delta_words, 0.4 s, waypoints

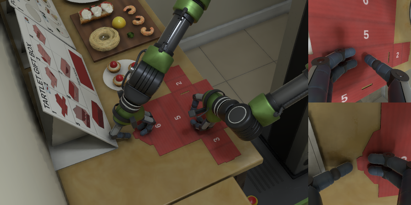R -123 1014 681, 6 100 3, 91 -6 41, 24, tips 0 -20 127, 12 22 130, -12 21 130. L 60 991 728, -41 84 36, -24 -48 84, 14, tips 0 17 145, 12 -16 147, -12 -11 145. Base. Camera 1014, -5 78 62, 100 7 0

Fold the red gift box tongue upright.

R right 4 down 4 away 4 tipright 1 close 6t500503502i500495500m500495500 L down 5 away 2 tipaway 0 open 12t500500500i500500500m500475507 B501500501
